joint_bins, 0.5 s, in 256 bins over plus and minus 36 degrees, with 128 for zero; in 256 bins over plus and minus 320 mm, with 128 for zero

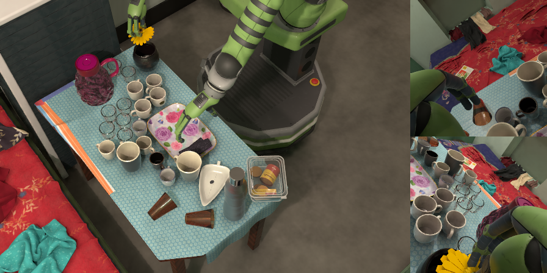R joints 8 28 6 138 9 -19 -44, 505 -189 792, 0 0 -100, 91 42 0, 27, tips 15 20 147, 24 62 144, 6 63 145. L joints -9 27 -24 114 6 1 -21, 639 331 866, 0 0 -100, -100 0 0, 118, tips 15 27 141, 23 -110 144, 6 -110 144. Torso joints 405. Camera 1122 996 2116, -32 -42 -85, -78 63 -2

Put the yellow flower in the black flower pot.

128 152 133 121 135 111 122 26 128 128 128 128 128 128 128 128 128 128 128 128 128 128 128 128 255 128 128 128 128 128 128 128 128 128 128
